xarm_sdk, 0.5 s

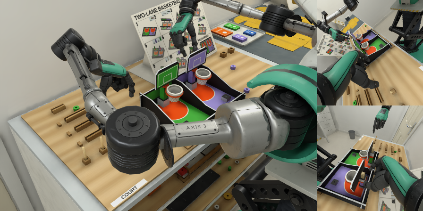R 534 -77 178, -46 1 -89, 2 100 0, 25, tips 15 19 125, 15 75 126, 6 43 74, -10 40 66, -21 39 59. L 473 304 185, -6 1 -100, 13 99 0, 50, tips 15 -2 125, 15 -91 125, 6 -44 74, -10 -41 65, -22 -39 60. Base. Camera -109 700 707, 57 -54 -62, -69 -72 0
right.set_servo_cartesian([534.3, -77.0, 177.8, -179.8, -27.5, 178.8])
right.set_gripper_position(220)
right.move_thumb(15.1, 19.2, 124.8)
right.move_index(15.4, 74.7, 125.9)
right.move_middle(6.3, 43.4, 74.1)
right.move_ring(-10.0, 40.4, 65.9)
right.move_little(-21.0, 39.3, 59.2)
left.set_servo_cartesian([473.1, 304.2, 185.1, -179.9, -3.7, 172.7])
left.set_gripper_position(443)
left.move_thumb(15.1, -2.1, 124.7)
left.move_index(15.0, -90.8, 125.3)
left.move_middle(6.2, -43.5, 74.1)
left.move_ring(-10.3, -40.7, 65.5)
left.move_little(-21.5, -38.6, 59.6)
base.move(0.0, 0.0, 0.0)

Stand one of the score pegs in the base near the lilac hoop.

right.set_servo_cartesian([551.5, -99.8, 218.8, -179.8, -25.9, 178.1])
right.set_gripper_position(218)
right.move_thumb(15.0, 19.4, 124.8)
right.move_index(15.4, 74.6, 125.9)
right.move_middle(6.3, 43.4, 74.2)
right.move_ring(-10.0, 40.9, 65.4)
right.move_little(-20.7, 39.2, 59.2)
left.set_servo_cartesian([473.0, 304.2, 185.1, -179.9, -3.7, 172.7])
left.set_gripper_position(441)
left.move_thumb(15.2, -2.9, 124.7)
left.move_index(15.1, -90.2, 125.3)
left.move_middle(6.2, -43.7, 73.8)
left.move_ring(-10.3, -40.7, 65.6)
left.move_little(-21.3, -38.6, 59.6)
base.move(0.0, 0.1, 0.0)
